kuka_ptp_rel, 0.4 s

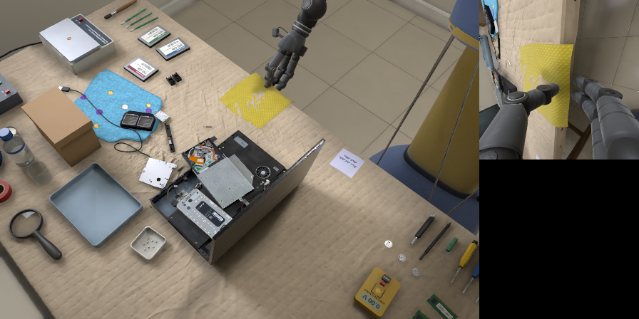R joints 74 100 -137 131 18 -31 -107, 428 -543 11, 67 0 -74, -74 0 -67, 26, tips 0 -11 176, 15 37 185, -15 37 185. Torso joints 740. Camera 1180 73 1009, -39 -39 -83, -71 70 0

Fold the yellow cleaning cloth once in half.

GRIP(0.6)
SET_index({index_x 0.0, index_y -18.9, index_z -4.6})
SET_middle({middle_x 0.0, middle_y -18.9, middle_z -4.6})
